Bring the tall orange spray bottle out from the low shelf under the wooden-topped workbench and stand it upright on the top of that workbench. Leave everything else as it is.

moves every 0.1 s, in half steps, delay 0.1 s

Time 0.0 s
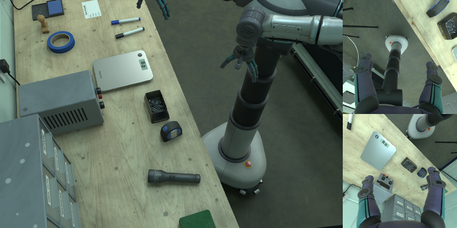C556 R482653443500600500589500454083t500450596i508549597m492549597e536603431 L545670397500600500411500546083t500550596i508451597m492451597e598620381

hold
R498516500500502500500 L502500500
R494544500502506498500 L506500496
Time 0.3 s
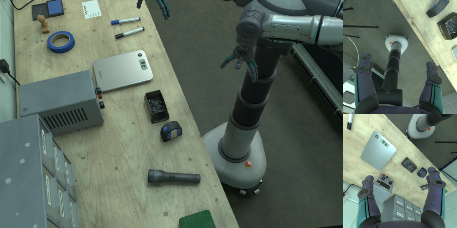C556 R482654443500600500589500454083t500450596i508549597m492549597e536603431 L545670397500600500411500546083t500550596i508451597m492451597e597620381

R492572501502508498500 L510500495
R494592504502510498500 L515498493
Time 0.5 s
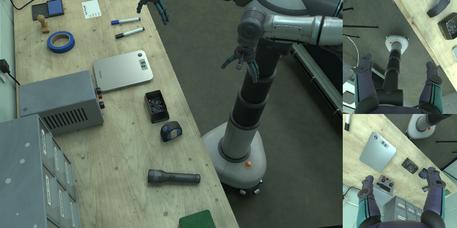C556 R481660443501600501588500452083t500450596i508549597m492549597e534604430 L546671397500600500411500546083t500550596i508451597m492451597e598620381

R499602508504514496500 L516498493
R507606513504514496500 L516500493
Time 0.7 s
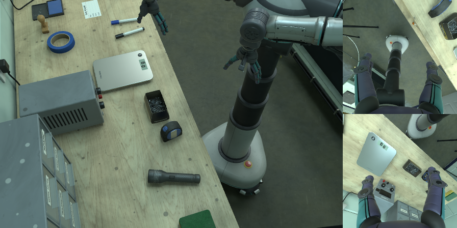C556 R481671444502600501585499448083t500450596i508549597m492549597e530607428 L547670396500600500411500546083t500550596i508451597m492451597e600620380

R515604515504514496500 L516500493
R523600520504514496500 L515500491
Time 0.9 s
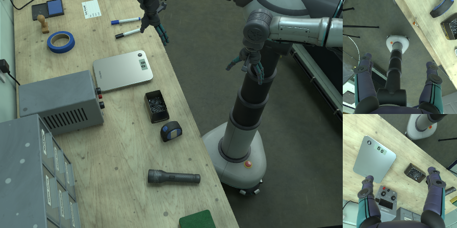C556 R482683445504600503582499443083t500450596i508549597m492549597e526612425 L549671395500600500411500546083t500550596i508451597m492451597e601619380

R531598522502512498500 L515500491
R538596527502512498500 L516500493
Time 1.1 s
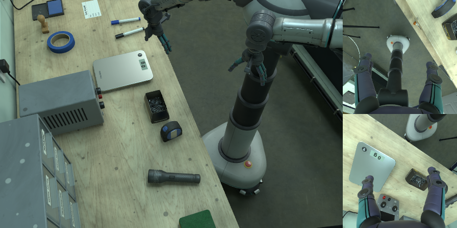C556 R485694447505600504579499439083t500450596i508549597m492549597e521616423 L551671394500600500411500546083t500550596i508451597m492451597e603619379

R546588529504512496500 L516498493
R550582529504512496500 L516498493
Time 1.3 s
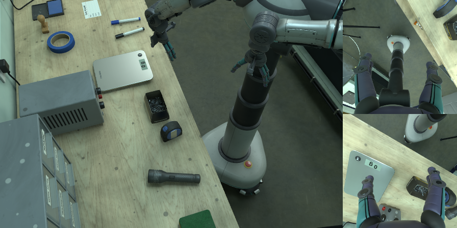C556 R489705450506600505576498435083t500450596i508549597m492549597e516621423 L552671393500600500411500546083t500550596i508451597m492451597e605619378

R552574532502512498500 L516500493
R552568534502510498500 L515500493
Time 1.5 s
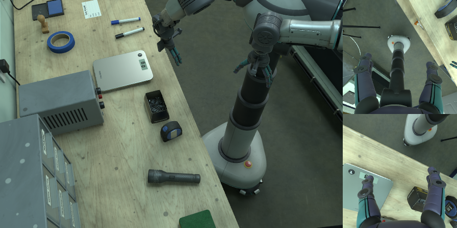C556 R495714454508599506573498432083t500450596i508549597m492549597e512626423 L554670392500600500411500546083t500550596i508451597m492451597e607619378

R556566534502510498500 L515500493
R562566536502510498500 L516500493
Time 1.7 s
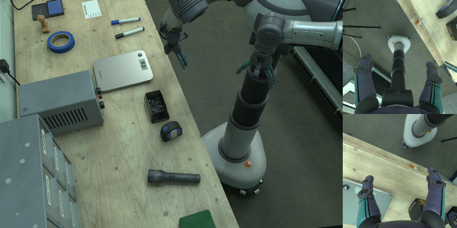C556 R501721458509599507570498429083t500450596i508549597m492549597e508632423 L556670391500600500411500546083t500550596i508451597m492451597e609619377

R568564539504510498500 L517498491
R573562541502510498500 L517498491
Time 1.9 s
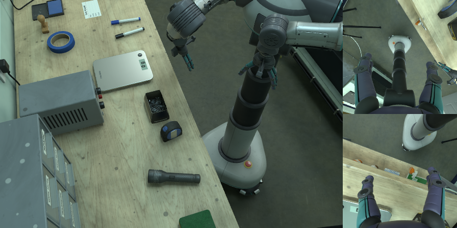C556 R508729462510599508567499426083t500450596i508549597m492549597e507643421 L558671391500600500411500546083t500550596i508451597m492451597e610619377

R575560543502510498500 L516500493
R577558543502510498500e532606508 L515500493
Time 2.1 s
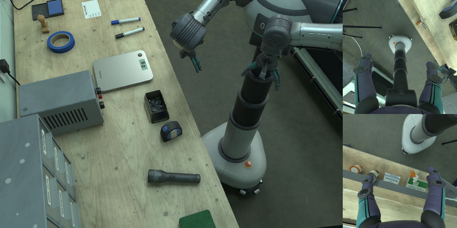C556 R517736466512599508565499424083t500450596i508549597m492549597e508655420 L559670390500600500411500546083t500550596i508451597m492451597e612619376

R579554543502510496500e537600516 L515500493
R581552544502510496500 L516500493
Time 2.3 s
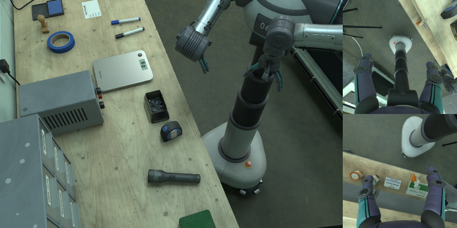C556 R525742471513599509562499421083t500450596i508549597m492549597e512667421 L561670389500600500411500546083t500550596i508451597m492451597e614619376

R583550546502510498500 L516498493
R585548546502510498500 L516498493
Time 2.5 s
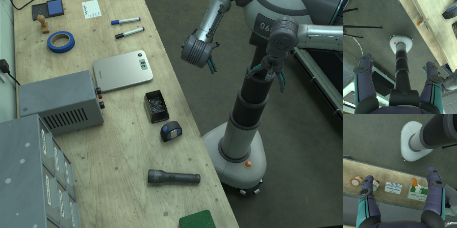C556 R535748476515598509559499419083t500450596i508549597m492549597e516677424 L563671388500600500411500546083t500550596i508451597m492451597e616620375

R579542543502508498500 L515500493
R570534539502506498500 L513500493
